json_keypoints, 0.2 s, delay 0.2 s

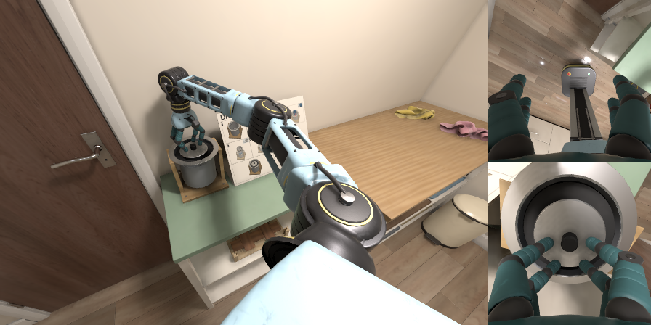R 570 -399 187, 0 0 -100, 21 98 0, 41, tips 18 -29 131, 19 29 131, -19 22 131, -19 -21 131. L 461 116 331, 0 0 -100, 0 -100 0, 112, tips 19 66 131, 19 -66 131, -19 -66 131, -19 66 131. Base. Head -56 41. Camera 101 -70 568, 42 -62 -66, -82 -57 0
{"right": {"points": [570.3, -398.5, 306.9, 563.6, -428.6, 187.0, 576.6, -368.8, 186.8], "thumb": [18.5, -28.6, 131.1], "index": [18.6, 28.8, 130.6], "middle": [-18.6, 21.7, 130.6], "ring": [-18.6, -21.3, 130.6]}, "left": {"points": [461.6, 115.5, 451.3, 461.5, 49.7, 331.3, 461.4, 181.4, 331.4], "thumb": [18.6, 66.1, 131.0], "index": [18.6, -66.1, 131.0], "middle": [-18.6, -66.1, 131.0], "ring": [-18.6, 66.1, 131.0]}, "base": [0.0, 0.0, 0.000], "head": [-0.969, 0.724]}

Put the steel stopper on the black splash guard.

{"right": {"points": [570.7, -400.1, 322.1, 564.9, -426.1, 202.0, 576.3, -373.9, 202.1], "thumb": [18.5, -25.8, 131.7], "index": [18.6, 24.6, 131.6], "middle": [-18.6, 24.7, 131.4], "ring": [-18.6, -24.7, 131.2]}, "left": {"points": [462.2, 114.7, 451.1, 462.2, 49.0, 331.1, 462.1, 180.7, 331.2]}, "base": [-0.1, 0.0, 0.000]}
